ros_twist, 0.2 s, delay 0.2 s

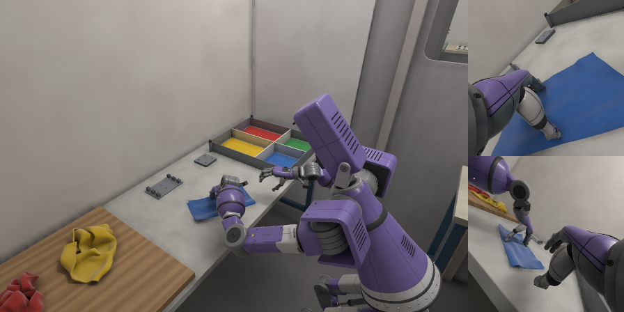R 496 -147 890, 55 25 -80, 72 33 61, 66, tips 15 7 124, 21 87 125, 4 87 125, -13 88 121. L 653 24 814, 2 0 -100, -93 36 -2, 96, tips 16 7 123, 21 -104 125, 4 -106 125, -13 -107 122. Base. Camera -76 853 1760, 52 -67 -52, -80 -60 -2

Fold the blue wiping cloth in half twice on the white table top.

right_twist: {linear: {x: 0.000, y: 0.000, z: 0.000}, angular: {x: 0.00, y: 0.00, z: 0.00}}
right_gripper: {position: 0.066}
right_thumb: {thumb_x: 0.000, thumb_y: 0.000, thumb_z: 0.000}
right_index: {index_x: 0.000, index_y: 0.000, index_z: 0.000}
right_middle: {middle_x: 0.000, middle_y: 0.000, middle_z: 0.000}
right_ring: {ring_x: 0.000, ring_y: 0.000, ring_z: 0.000}
left_twist: {linear: {x: -0.031, y: -0.003, z: 0.000}, angular: {x: 0.00, y: 0.01, z: -0.59}}
left_gripper: {position: 0.096}
left_thumb: {thumb_x: 0.000, thumb_y: 0.000, thumb_z: 0.000}
left_index: {index_x: 0.000, index_y: 0.000, index_z: 0.000}
left_middle: {middle_x: 0.000, middle_y: 0.000, middle_z: 0.000}
left_ring: {ring_x: 0.000, ring_y: 0.000, ring_z: 0.000}
cmd_vel: {linear: {x: 0.000, y: 0.000}, angular: {z: 0.00}}
